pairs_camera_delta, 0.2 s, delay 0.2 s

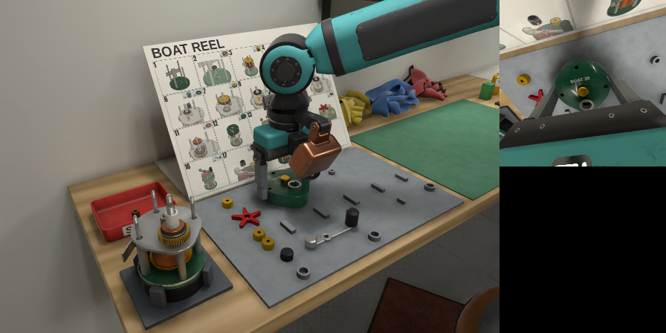R 66 32 718, 2 87 49, 85 -27 46, 91. Camera 409, -2 -87 -49

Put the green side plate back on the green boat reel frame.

position x=+1 y=-16 z=-9 rotation rx=+0.0 ry=+0.0 rz=+0.1 grip=-8
